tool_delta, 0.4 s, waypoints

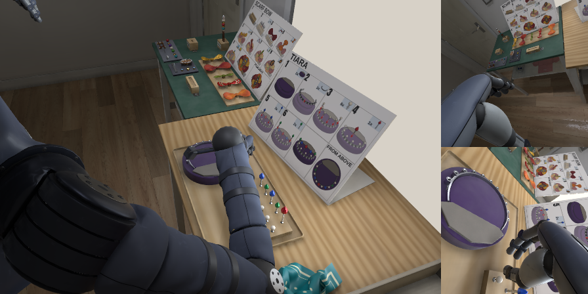R 60 661 675, 28 96 5, -1 -5 100, 17, tips 15 31 125, 23 62 125, 6 62 125, -10 40 66, -22 39 59. L -543 331 875, 0 100 0, -63 0 -78, 96, tips 15 12 123, 21 -106 124, 4 -106 125, -13 -107 122, -28 -104 102. Base. Camera 738, 0 66 75, 100 -1 0

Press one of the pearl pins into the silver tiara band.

R482476506502493505499t500500500i500500500m501500500r500500499l500500500 L500500500 B500500501
